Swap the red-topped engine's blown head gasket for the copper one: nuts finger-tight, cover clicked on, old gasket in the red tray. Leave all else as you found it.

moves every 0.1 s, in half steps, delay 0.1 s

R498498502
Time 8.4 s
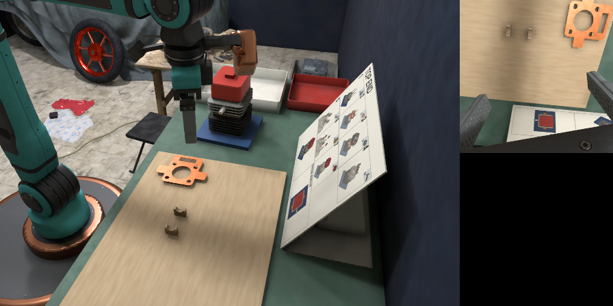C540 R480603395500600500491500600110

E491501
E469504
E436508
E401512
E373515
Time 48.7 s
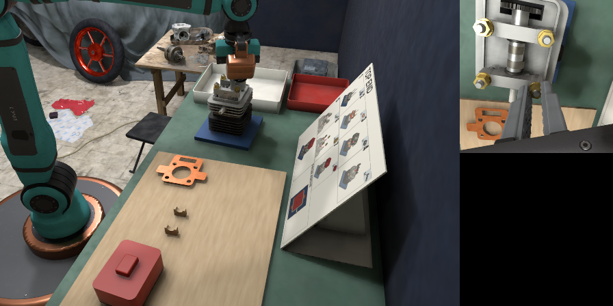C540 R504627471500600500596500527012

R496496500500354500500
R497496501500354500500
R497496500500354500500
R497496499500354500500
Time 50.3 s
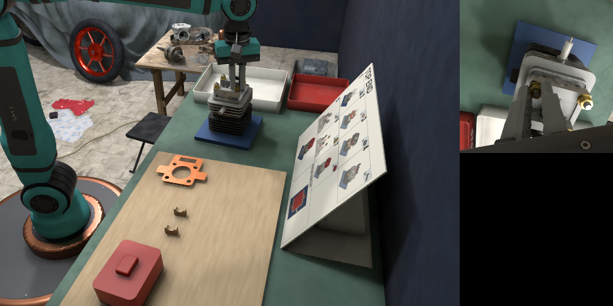C540 R504626471500600500407500463012

R496496498500356500500
R498496499499364502500
R497498500498382501500
R497498499498420501500
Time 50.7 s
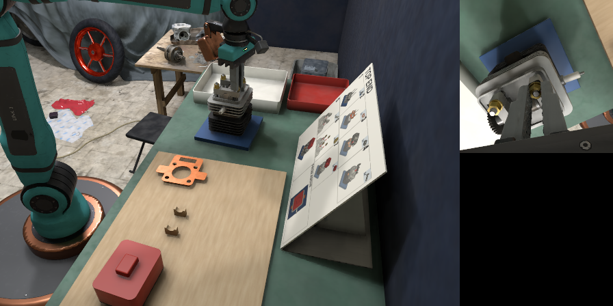C540 R504626471501600500453501412012

hold
hold
hold
hold
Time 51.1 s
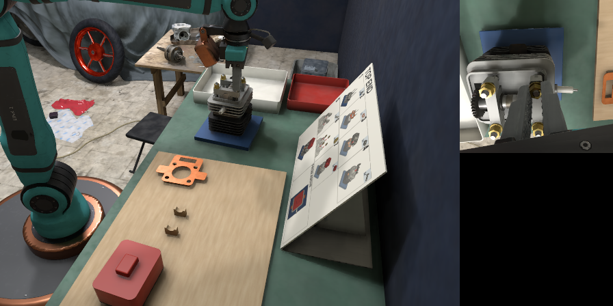C540 R504626471500600500486500401012

R498498498500500500515
R498498498500500500509
hold
R498496500500528500500
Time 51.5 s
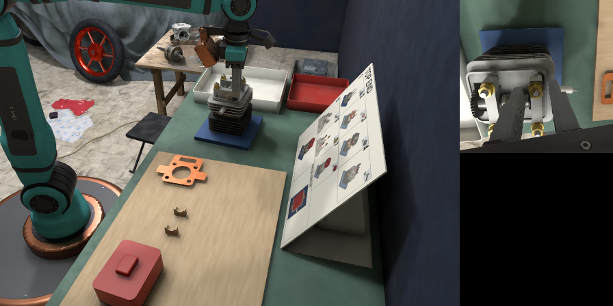C540 R504626471500600500486500401027

R498498500500572500500
R498498500500614500500
R498498501500636500500
R497498499500644500500
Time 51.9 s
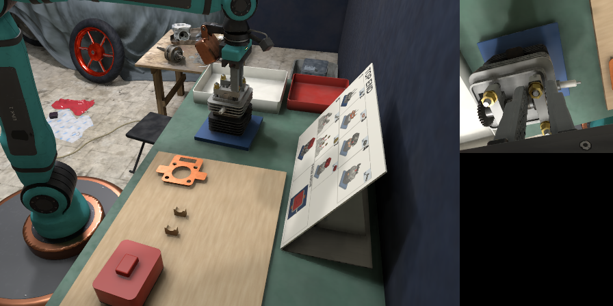C540 R504626471500600500449500414021

R497496500500646500500
R499498499501646499500
R498498499501646498500
R498498499501646498500
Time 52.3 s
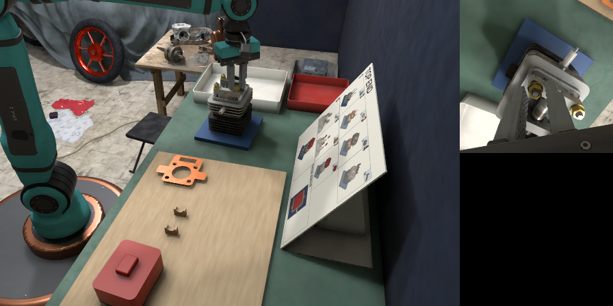C540 R504626471500600500403500478021

R498496500500646500500
R498496500500646500500
R498498501500646500500
R498498501499646498500
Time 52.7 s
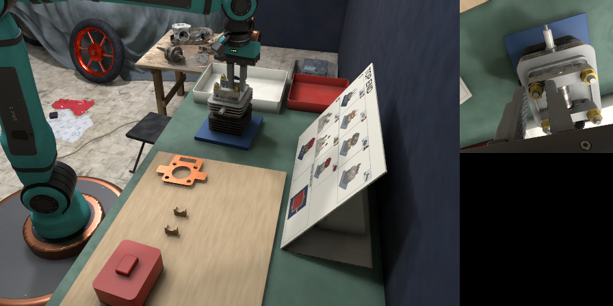C540 R504626471500600500417500555021

R497498500499646498500
R497498500500646500500
R498498499501646498500
R498498499501646498500
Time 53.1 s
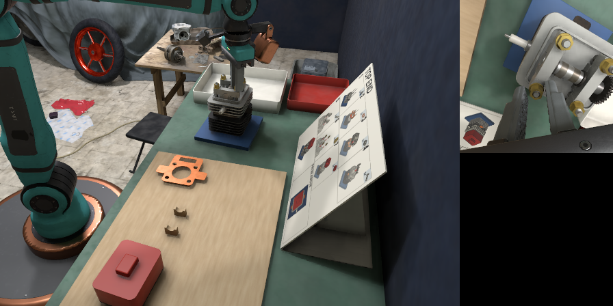C540 R504626471500600500483500599021

R498498500500646498500
R498498500500646500500
R498498501500646500500
R500498500500646500500
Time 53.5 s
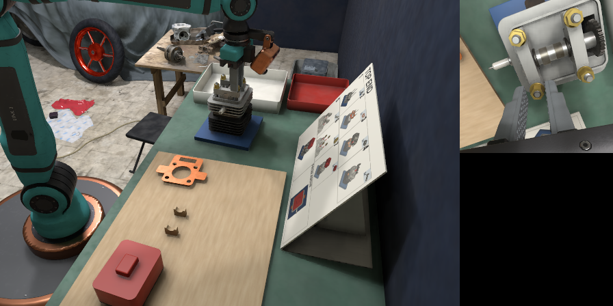C540 R504626471500600500552500586021

R499496499500646500500
R498496499500646500500
R498498499500646500500
R498498500500642500500
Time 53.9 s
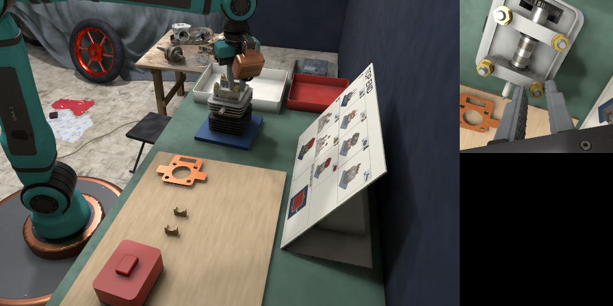C540 R504626471500600500598500521021

R498498500500632500500
R498498500500606500500
R498498501500566500500
R498498501500532500485
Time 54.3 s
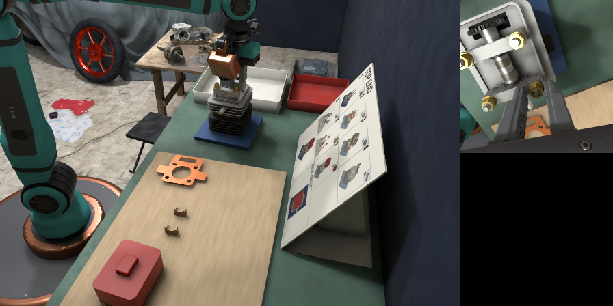C540 R504626471500600500586500450021

hold
hold
hold
R497498500500478500500
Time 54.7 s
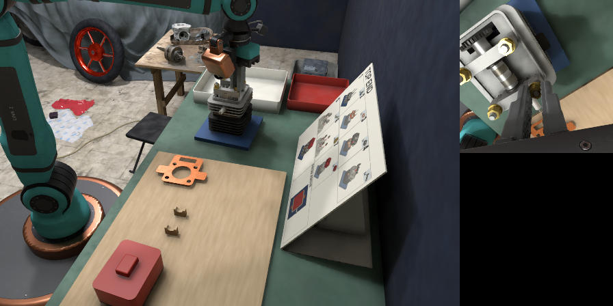C540 R504626471500600500578499438012

R497498500500436500500
R497498500500396500500
R497498499500370500500
R497498499500358500500
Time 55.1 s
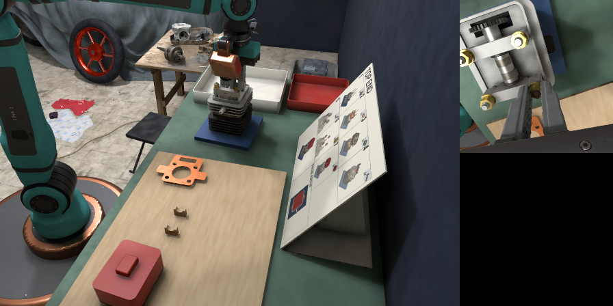C540 R504626471500600500595500469012

R498498500500354500500
R496498500500354500500
R496498499500354500500
R496498500500354500500
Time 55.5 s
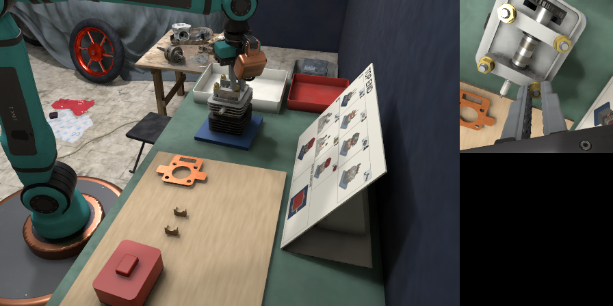C540 R504626471500600500589500546012

R497498501500354500500
R497498500499354501500
R496498501498354501500
R496498500500354500500
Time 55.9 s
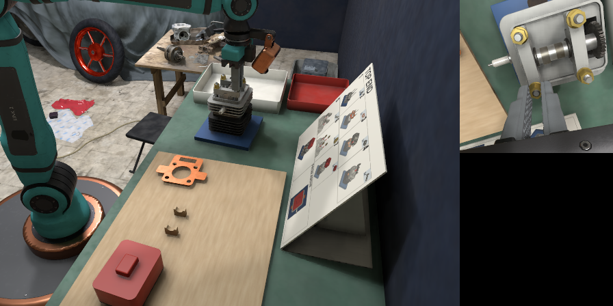C540 R505626471500600500528500596012

R496498499500352500500
R496498500500352500500
R496498499500354500500
R496498498499354502500
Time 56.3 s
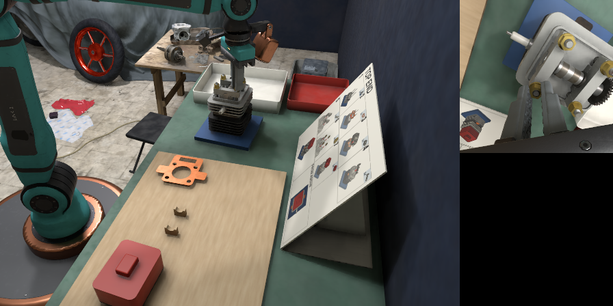C540 R505626471501600500450501587012

R496498499499354502500
R496498498499354501500
R496498498498354501500
R497498499499354503500
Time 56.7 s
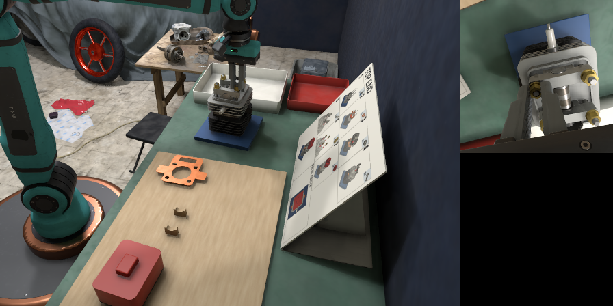C540 R504626471501600500403501524012

R496498499500358502500
R496498498500370502500
R498496499499396502500
R498492499500436500500
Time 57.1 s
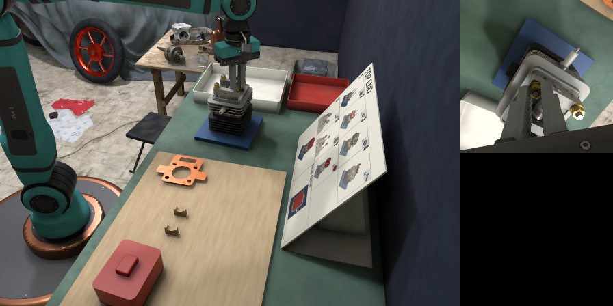C540 R504626471500600500417500444012

R498490499
R498492499500490500500
hold
hold
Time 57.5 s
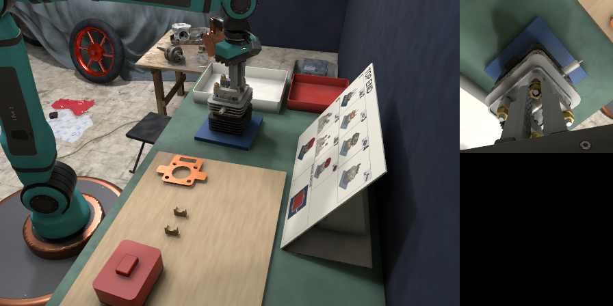C540 R504625471500600500425500434012

hold
R497482500
R497466497500504500500
R498454485500518500500
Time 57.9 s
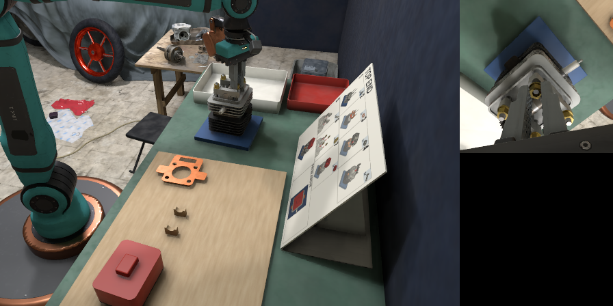C540 R504623471500600500425500434012

R501454466500538500500
R505476436500564500500
R507502412500588500500
R506528395498608499500
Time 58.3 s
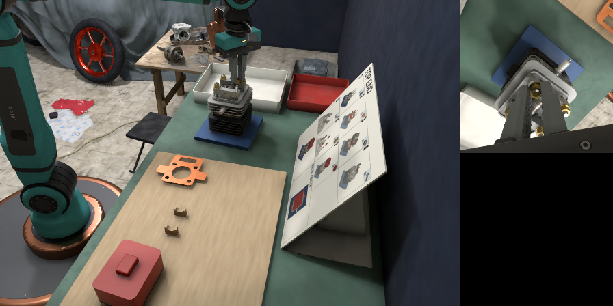C540 R505618465500600500412500452012

R506542392498618499500
R504550397498624499500
R505554404500626500500
R505558412500626498500
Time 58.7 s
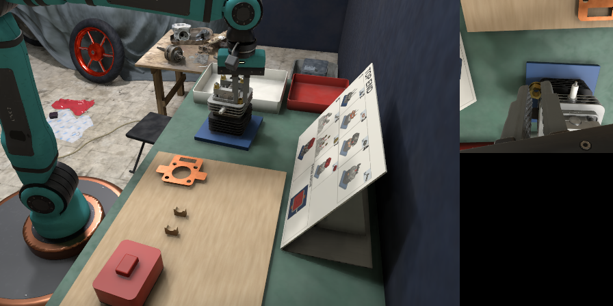C540 R506625449500600500401500515012

R504562415498626499500
R504568420497626499500
R505576425497628499500
R505588431499628499500
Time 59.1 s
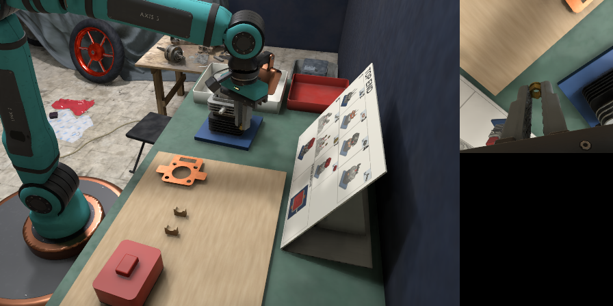C540 R507636435500600500434500576012

R504598439498626499500
R502606450498616499500
R499606465500602500500
R500592480500576500500
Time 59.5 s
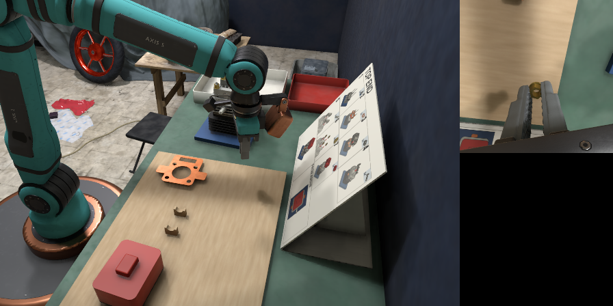C540 R508652425500600500497500600012

R498572490500548498500
R498550498498524498500
R498532500
R498518500
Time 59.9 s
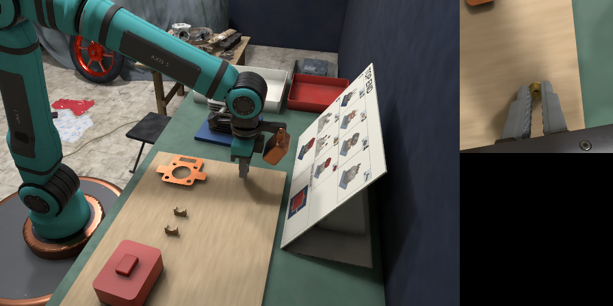C540 R508664423500600500525500597012

hold
hold
hold
R499498502500500500515
R499498502500500500514
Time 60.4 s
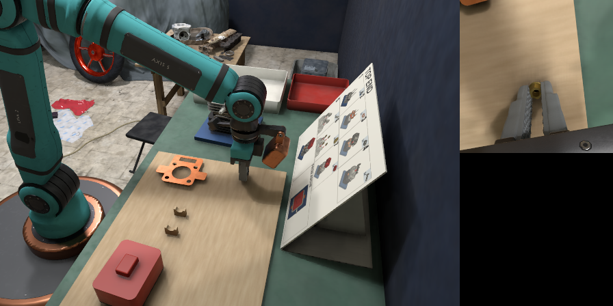C540 R508665423500600499526500597012

hold
hold
R498488501
R500472500
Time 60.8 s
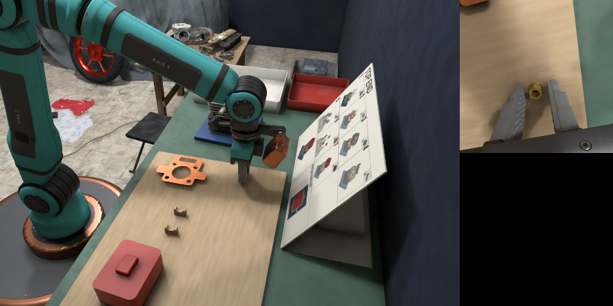C540 R508665423500600500526500597026

R498448501500506500500
R499424502500520500500
R497398511500540500500
R494372523500564500500
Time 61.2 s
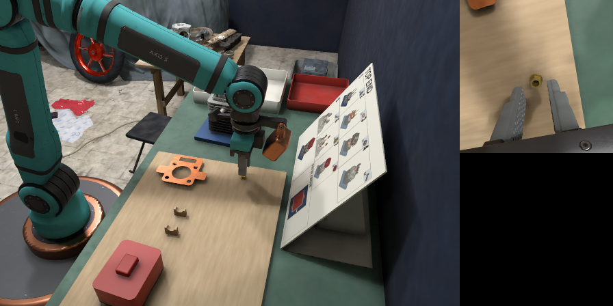C540 R508657423500600500531500595026

R488358545500586500500
R485354567500604500500
R479368591500614500500
R475388613502620499500
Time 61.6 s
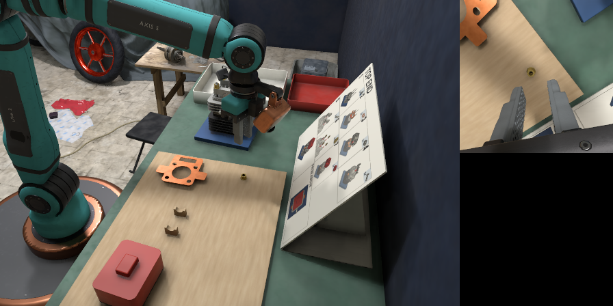C540 R507636430500600500571500571026

R472414626500622500500
R470438636500622500500
R469454642502620501500
R469464649502618500500
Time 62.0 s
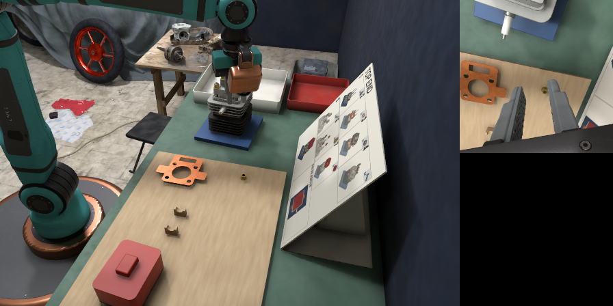C540 R503622450500600499599500511026

R468470651502614500500
R467478652502608500500
R471492643502594499500
R472508622502576499500
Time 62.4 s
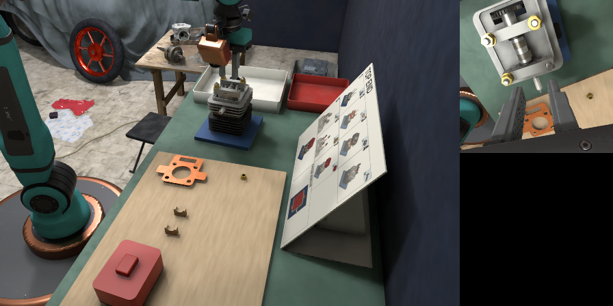C540 R498617474500600499587499450026

R480522593503556501500
R486534558503538500500
R492536532501522501500
R496526513
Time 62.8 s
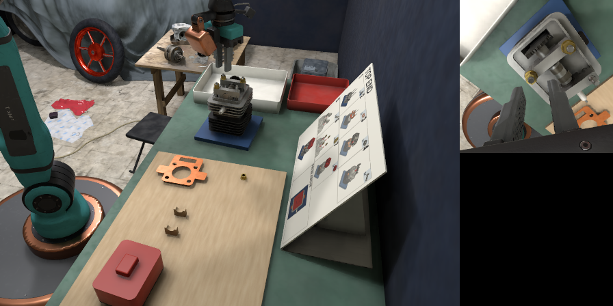C540 R495621488500600499567499426026

hold
hold
hold
hold
R498508499501498498500
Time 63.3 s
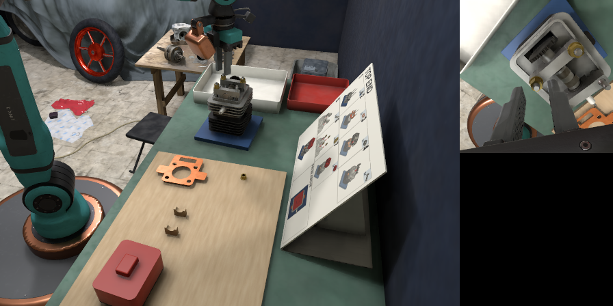C540 R495623490500600499565500424026

R498518499501496498500
R498522499
R497520500
hold
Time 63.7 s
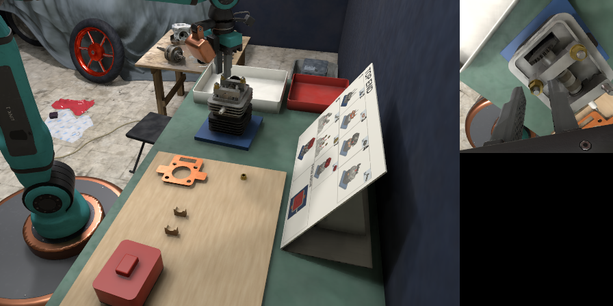C540 R495626489500600500566500425026

R497506500500500500480
hold
hold
hold
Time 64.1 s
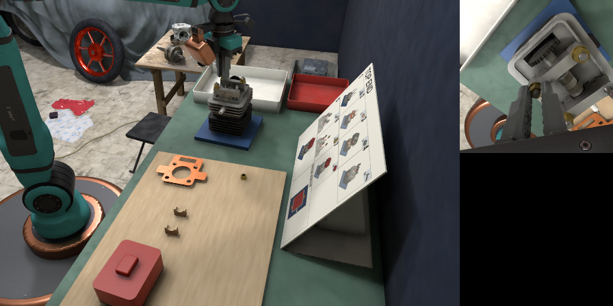C540 R495627489500600500566500425012

R498498499500492500500
R498498499500452500500
R499498499500408500500
R497498500500372500500
R497498500500356500500
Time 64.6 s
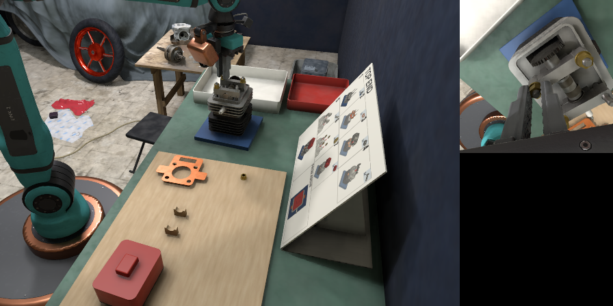C540 R495627489500600500579500439013

R498498501500352500500
R498498501500350500500
R498498500500350500500
R498498500500350500500
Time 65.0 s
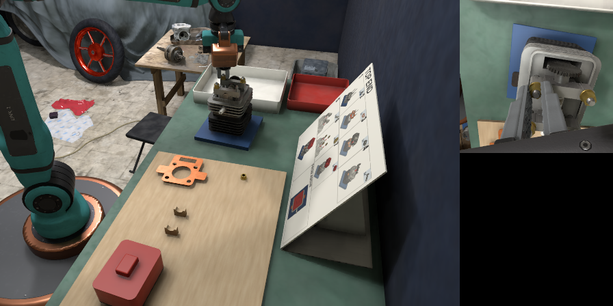C540 R495627489500600500599500515013

R498498499500350500500
R497498501500350500500
R497498500500350500500
R497498499500350500500
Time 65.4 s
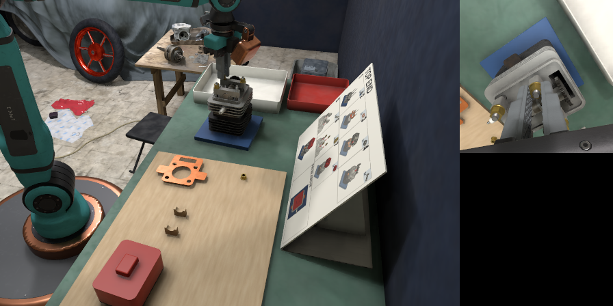C540 R495627489500600500555500584012

R497498499502352499500
R498498500502352500500
R498498500500350500500
R498498500500350500500
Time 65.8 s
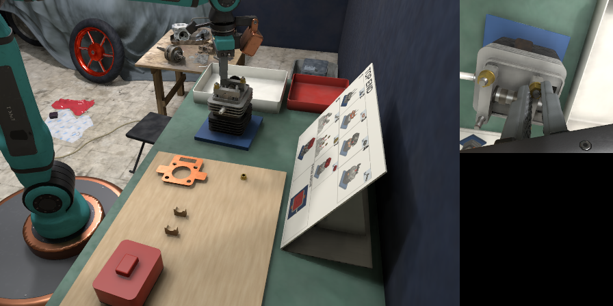C540 R495627489500600500476500597012

R498498499500350500500
R497498500500350500500
R497498500500350500500
R497498499500350500500
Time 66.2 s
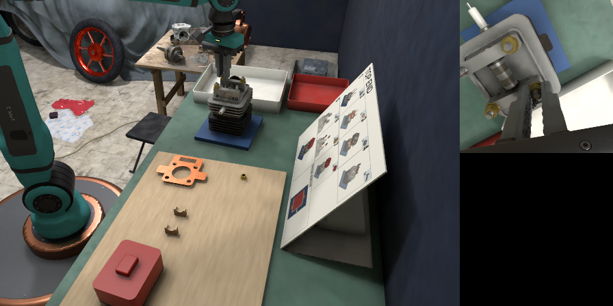C540 R495627490501600500407501537012

R498498499501350502500
R498498498500350502500
R498498500500350502500
R498498499500352500500
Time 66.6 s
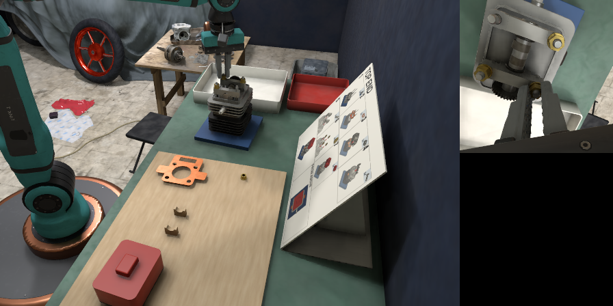C540 R495627490500600500406500466012

R498498499498352499500
R499498499500360500500
R497498499498374501500
R497498499498410501500
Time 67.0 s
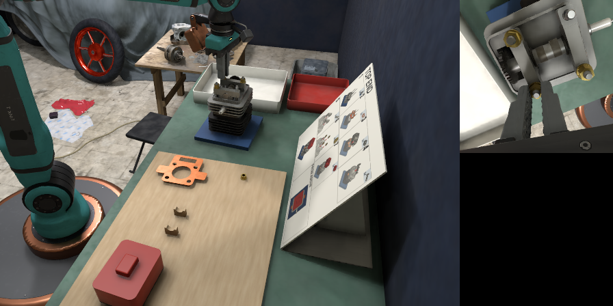C540 R495627490500600500461500408012

hold
R498498500500480500500
hold
hold
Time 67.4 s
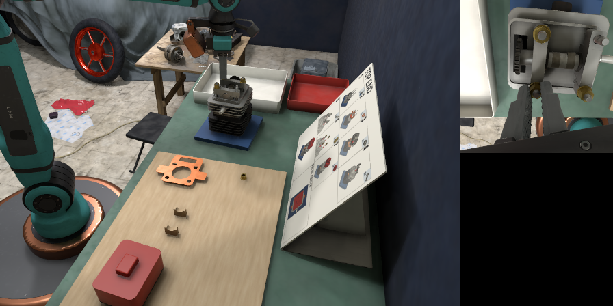C540 R495627489500600500499500400012

hold
R498498500500500500514
R498498500500500500509
hold
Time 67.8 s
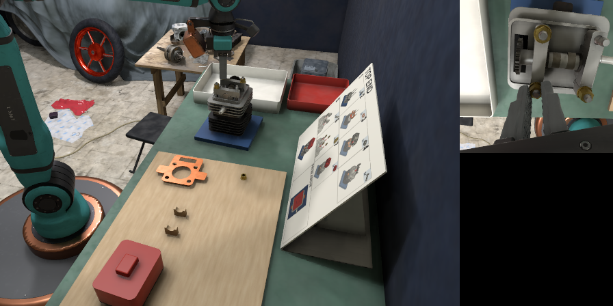C540 R495627490500600500499500400026

hold
R498498498500516500500
R498498498500558500500
R498498498500602498500
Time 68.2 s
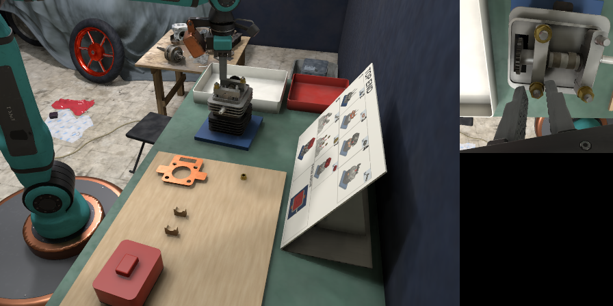C540 R495627490500600500498500400021

R498498500500630498500
R498498500500642500500
R497498499502644499500
R499498498502646499500
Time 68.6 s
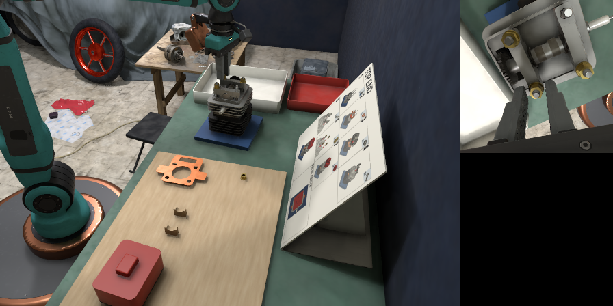C540 R495627490500600500441500419021

R499498499501646499500
R498498499500646500500
R498498499500646500500
R498498500500646500500
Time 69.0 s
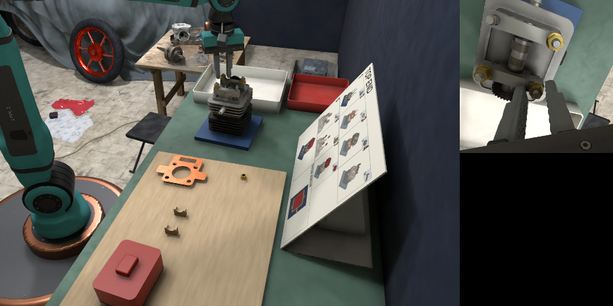C540 R495627490500600500401500488021

R498496500500646498500
R498496499499646498500
R497498499502646499500
R499498498502646499500
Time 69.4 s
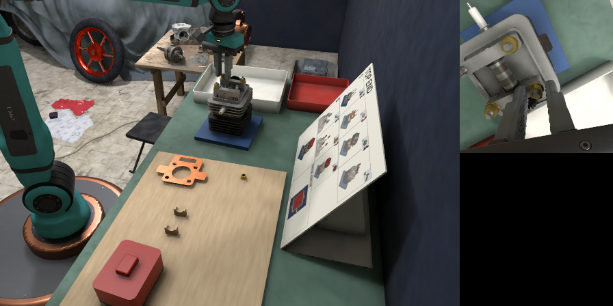C540 R495627490500600500423500564021

R498498499501646498500
R498498499500646500500
R498498499500646500500
R498498500500646500500
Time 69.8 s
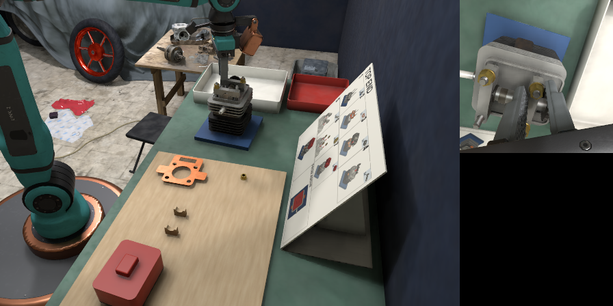C540 R495627489500600500493500600021

R498498500500648500500
R498498501500648500500
R497498499500646500500
R499498499500646500500
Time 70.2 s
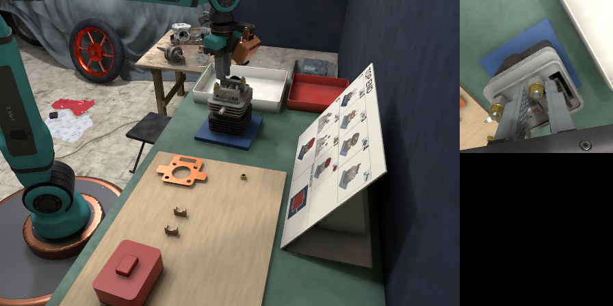C540 R495627490500600500575500566021

R498496499500646500500
R498496499500644500500
R498498500500634500500
R498498500500616500500
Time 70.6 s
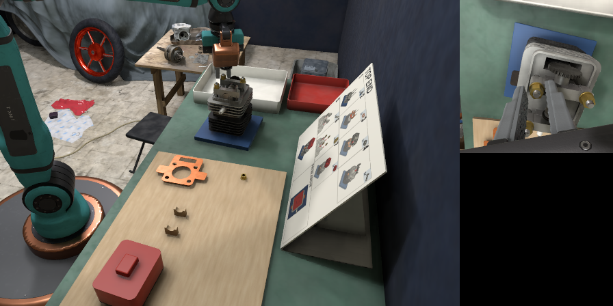C540 R495627489500600500600500491021

R498498500500578500500
R500498500500542500485
R499498498
R497498499
